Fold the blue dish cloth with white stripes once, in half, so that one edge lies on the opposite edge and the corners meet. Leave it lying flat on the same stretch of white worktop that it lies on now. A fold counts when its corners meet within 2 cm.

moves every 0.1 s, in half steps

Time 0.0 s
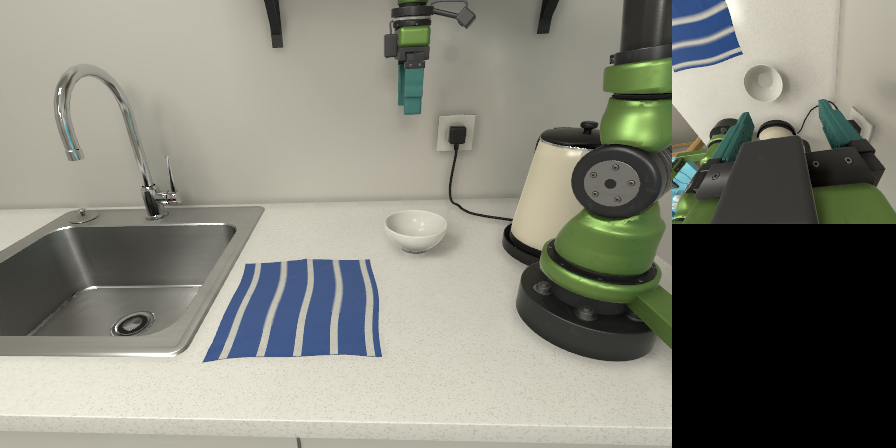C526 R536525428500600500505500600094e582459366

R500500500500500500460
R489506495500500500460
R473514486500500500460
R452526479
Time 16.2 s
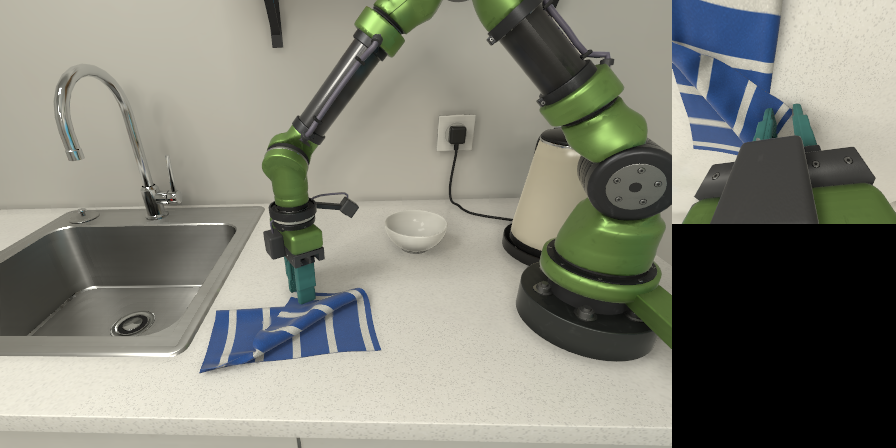C526 R486589375500600500451500587026e541477374

R507504489502500501492
R509506488
R507506489500500500493
R506506491
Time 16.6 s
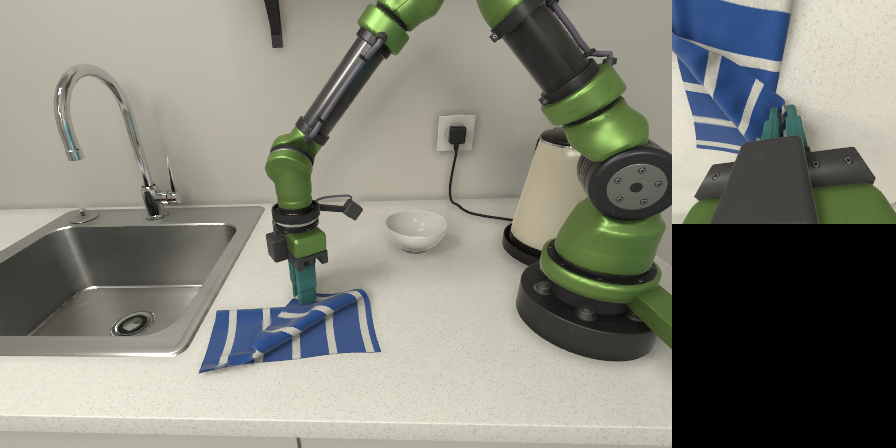C526 R487589373499600500451500587011e542476373

R503506497501500498496
hold
R502506501500500500497
hold
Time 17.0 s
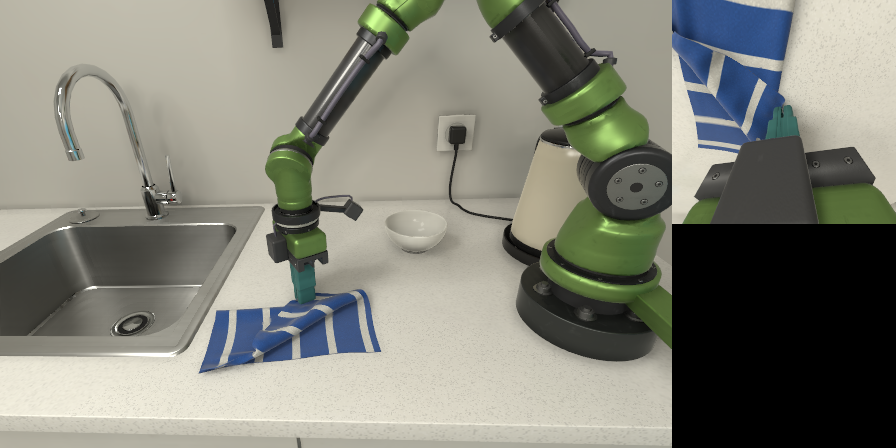C526 R487589373500600499451500587002e542476373

hold
hold
R503498497502496499500
R504486493502492499500
R508472486500488500500
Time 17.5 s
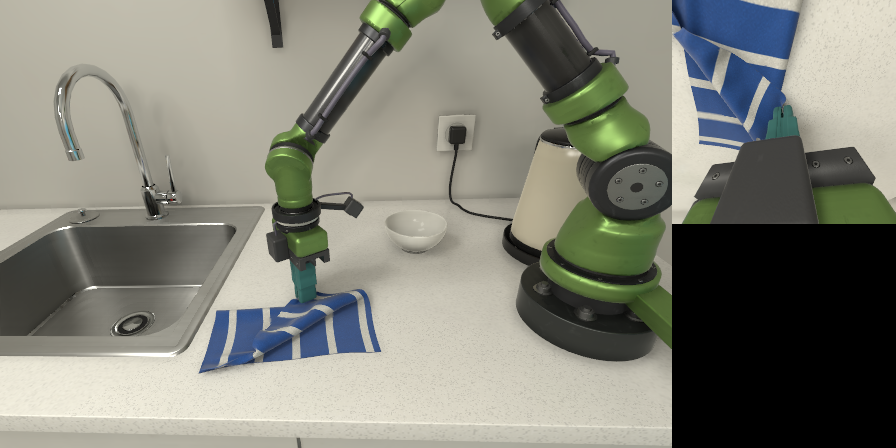C526 R488587371500600500448500585002e542475372

R515460477500488500500
R521456468500488500500
R527456462500486500500
R532464457498486499500
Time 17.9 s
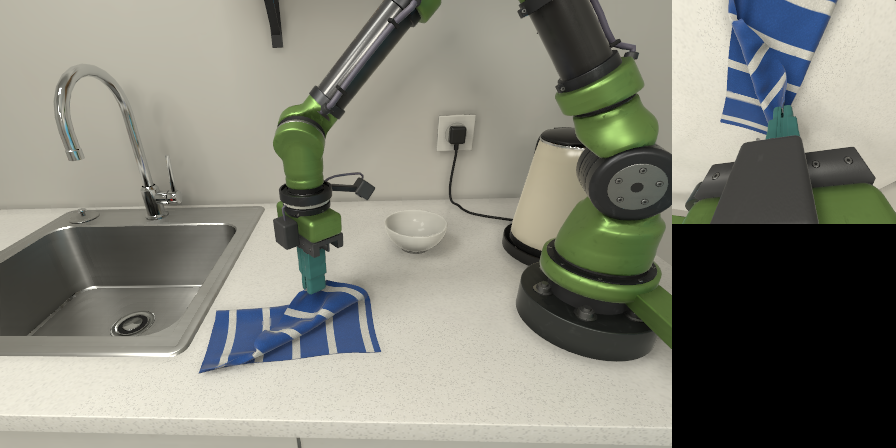C526 R493578364500600500440499580002e550469369

R537476456498488499500
R530488467500490500500
R514496485
hold
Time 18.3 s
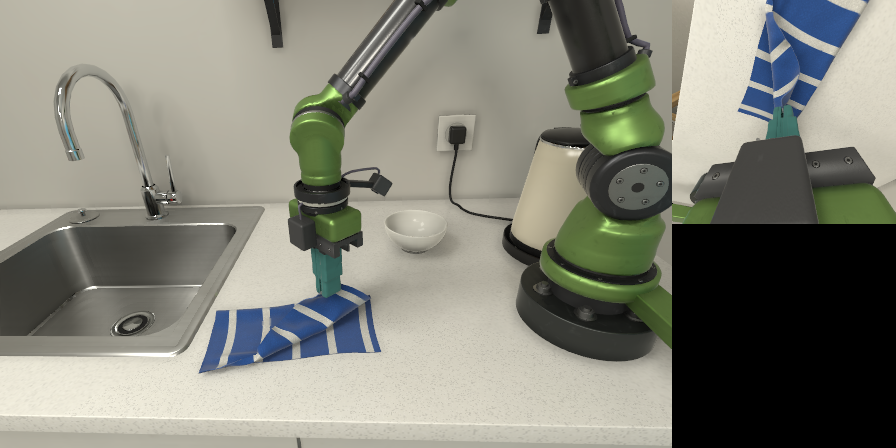C526 R498576359500600500435500576002e556466366

hold
hold
hold
R503500497500498500500
R514502485500494500500
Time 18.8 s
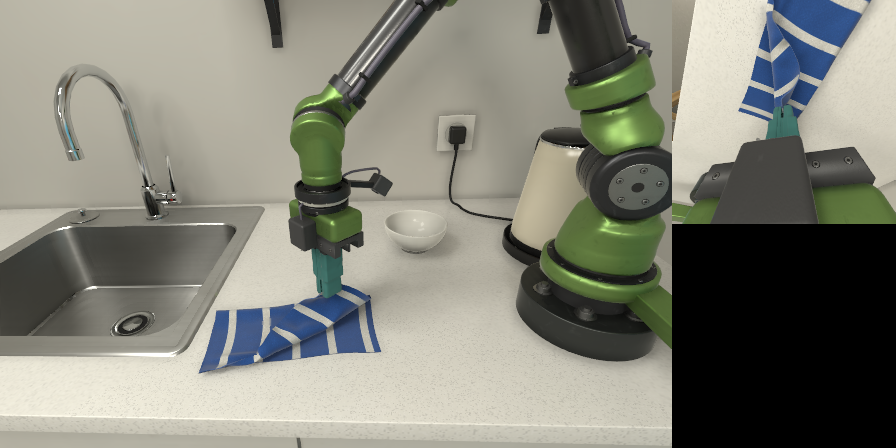C526 R499576358500600500435500576002e556466366

R527506470500490500500
R537516462500488500500
R542528462501486498500
R538536467500486500500
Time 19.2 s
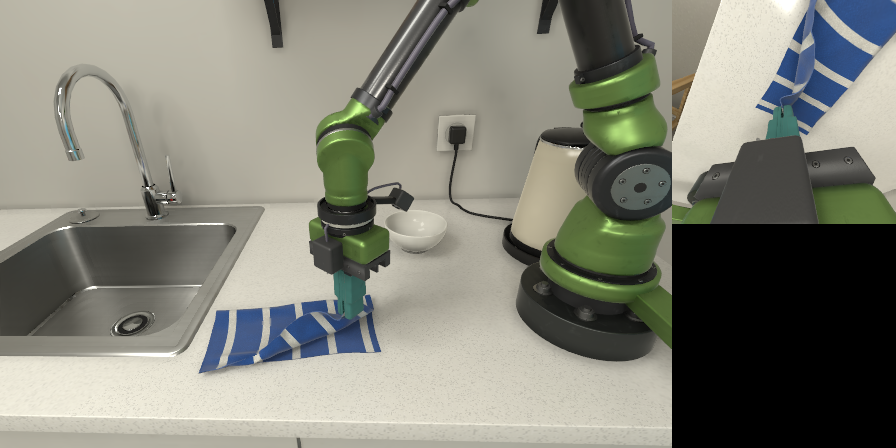C526 R507580350500600500428500569002e557465363

R532540474500488500500
R524538482500488500500
R518530488500488500512
R510516494498492499500
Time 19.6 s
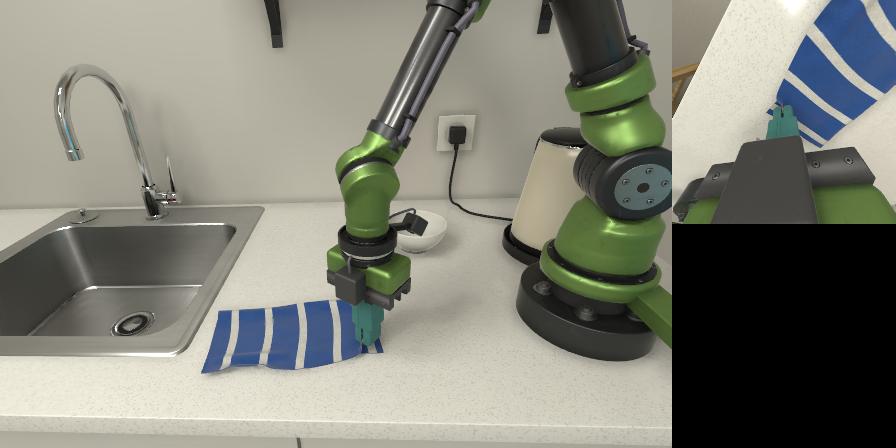C526 R512587347500600500422500563003e554466362

hold
hold
R501500498500500500512
R505498495
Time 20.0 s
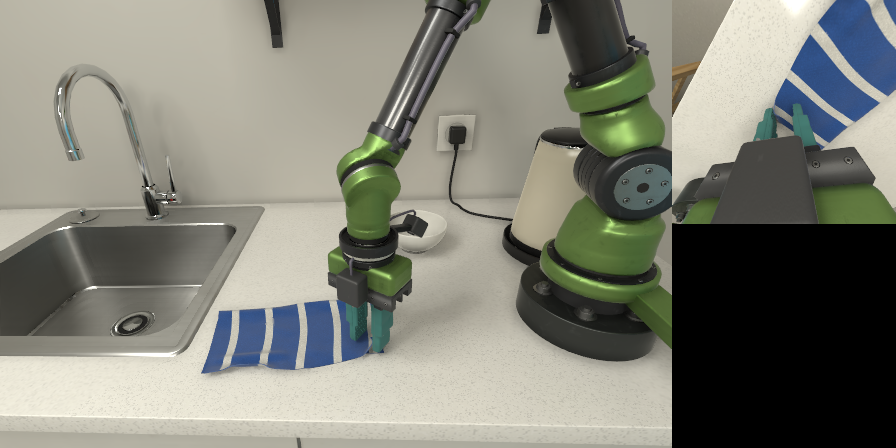C526 R512588347500600500422500562026e554467362

R510498492
R519498484
R524498480
R526500480
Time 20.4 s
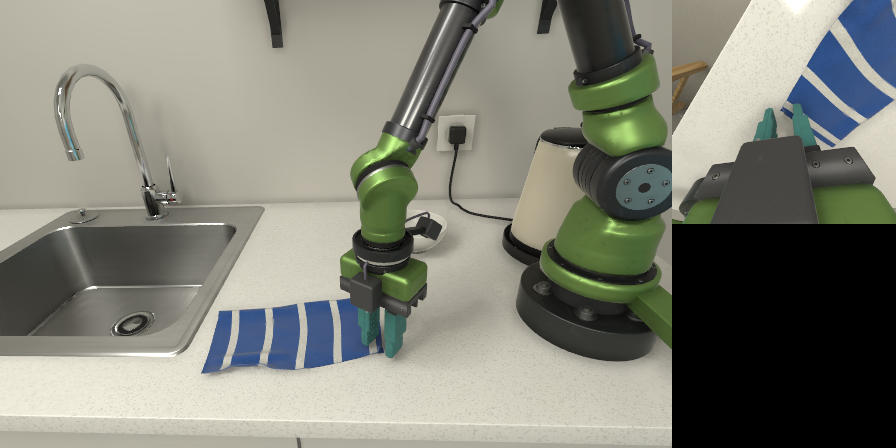C526 R516587343500600500422500562026e556465361

R523504484
R518508486
R511510491
R505508495
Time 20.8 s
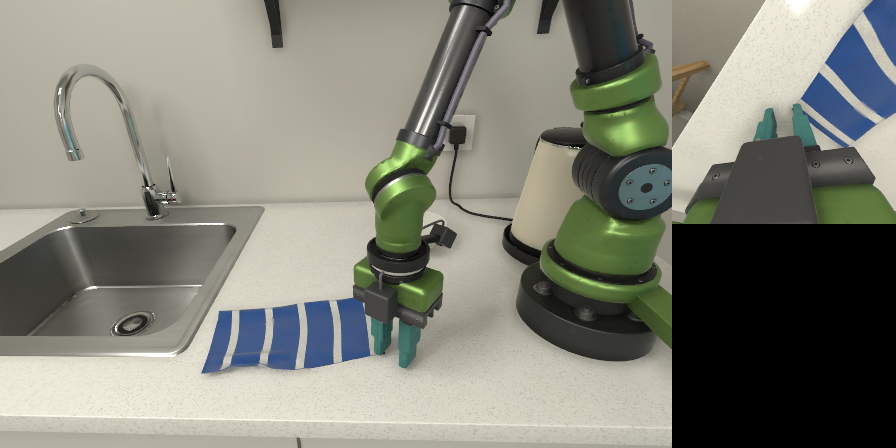C526 R520589341500600500422500562026e556465359

hold
hold
R501480498
R502456494500500500540
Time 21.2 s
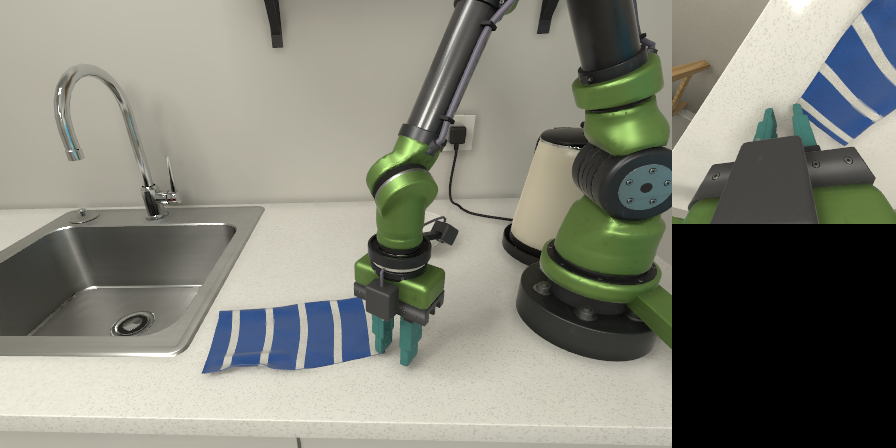C526 R520586340500600500422500562026e558465359

R502432484500500500540
R503418474500500500540
R504416464500500500540
R503426457501500498540
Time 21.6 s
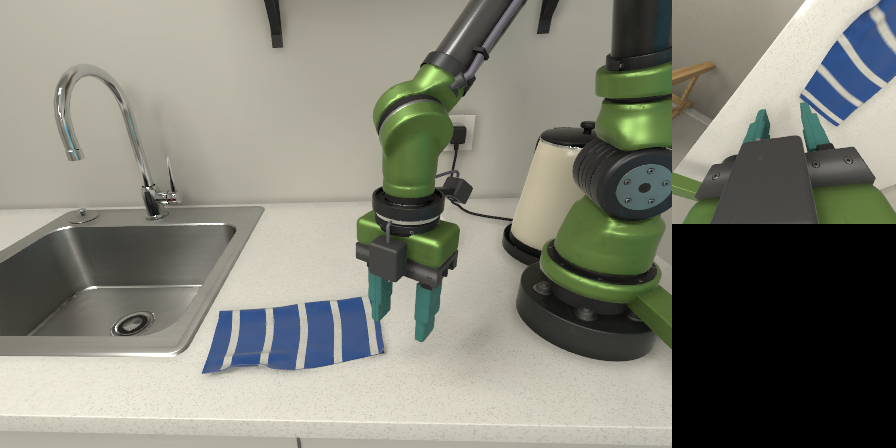C526 R521569334499600500422500562053e573460357

R503444457501500498540
R503460466500500500534
R503478480
hold
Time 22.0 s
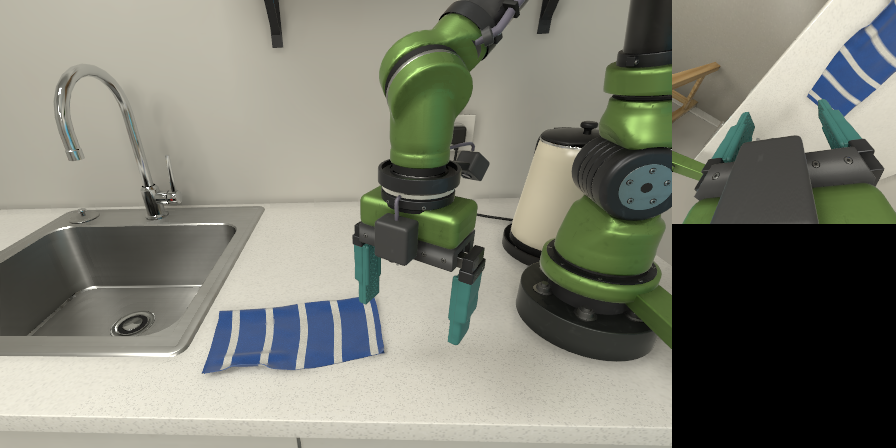C526 R521561328500600500422500562094e579459355

hold
hold
hold
hold
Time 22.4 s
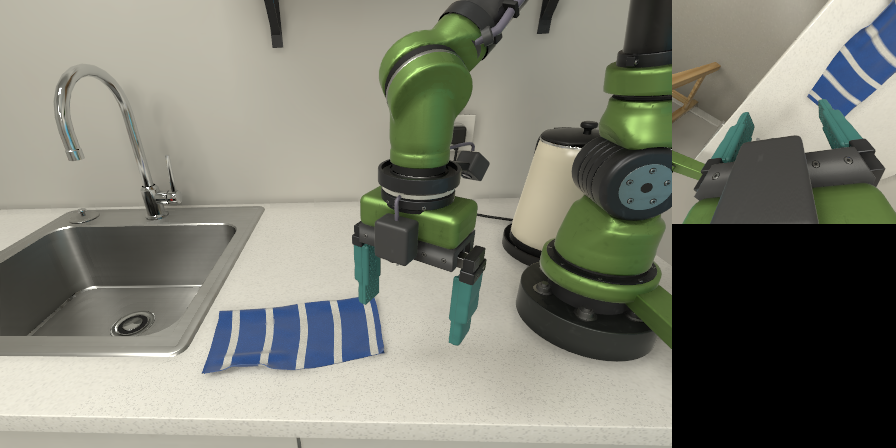C526 R521562328500600500422500562094e579459355

hold
hold
hold
hold
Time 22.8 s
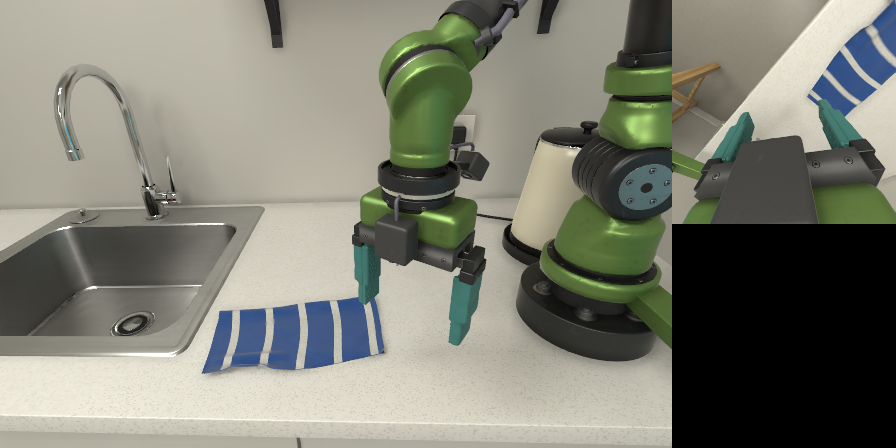C526 R521562328500600500422500562094e579459355

done
